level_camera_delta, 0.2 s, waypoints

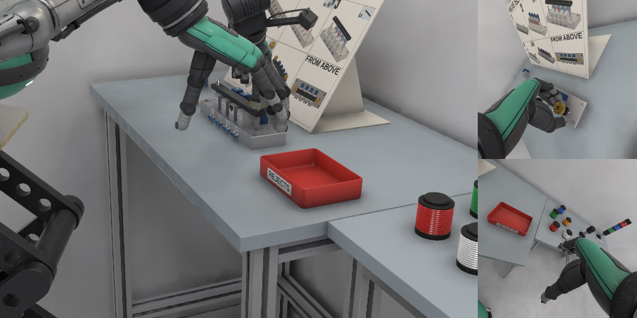R -5 280 851, 0 100 0, 98 0 18, 96, tips 15 -12 123, 21 106 124, 4 106 125, -13 107 122, -28 104 102. L 45 381 1277, 0 100 0, -14 0 -99, 34, tips 14 -22 125, 24 -72 125, 6 -71 125, -10 -40 64, -22 -40 58. Camera 466, 1 36 93, 100 -2 0

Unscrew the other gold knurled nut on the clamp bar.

R499500500 L499499501500548500501t500500500i500500500m500500500r500500502l500500500
